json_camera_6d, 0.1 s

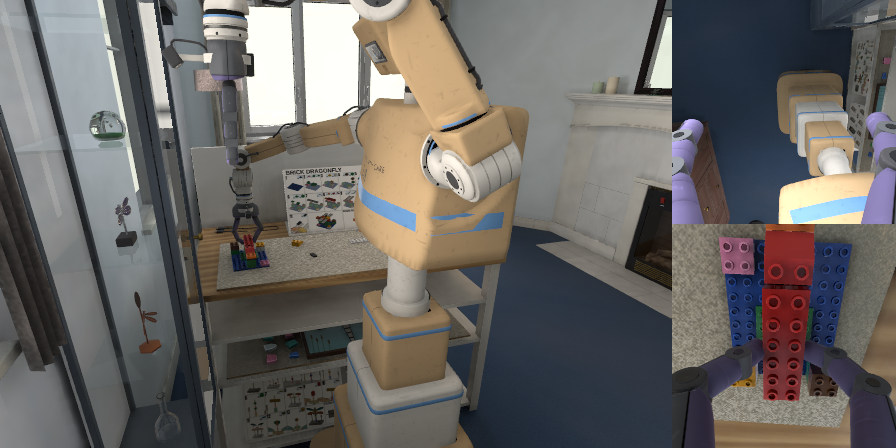R -325 59 1408, 0 94 35, -95 10 -28, 25, tips 0 -21 146, 0 20 146. L -159 -119 588, -4 94 34, -24 -34 91, 126, tips 0 75 146, 0 -74 147. Base. Camera 641, -1 -94 -35
{"right": {"position": [-0.325, 0.059, 1.408], "rotation": [0.302, 0.337, -0.892, -0.953, 0.105, -0.284], "gripper": 0.025, "thumb": [0.000, -0.021, 0.146], "index": [0.000, 0.020, 0.146]}, "left": {"position": [-0.159, -0.119, 0.588], "rotation": [-0.970, 0.049, -0.238, -0.240, -0.342, 0.909], "gripper": 0.126, "thumb": [0.000, 0.075, 0.146], "index": [0.000, -0.074, 0.147]}, "base": [0.000, 0.000, 0.000]}

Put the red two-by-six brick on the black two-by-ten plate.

{"right": {"position": [-0.325, 0.060, 1.407], "rotation": [0.302, 0.337, -0.892, -0.953, 0.105, -0.283], "gripper": 0.010, "thumb": [0.000, 0.004, 0.134], "index": [0.000, -0.015, 0.128]}, "left": {"position": [-0.160, -0.119, 0.588], "rotation": [-0.970, 0.048, -0.238, -0.240, -0.341, 0.909], "gripper": 0.126, "thumb": [0.000, 0.075, 0.146], "index": [0.000, -0.074, 0.147]}, "base": [0.000, 0.000, 0.000]}
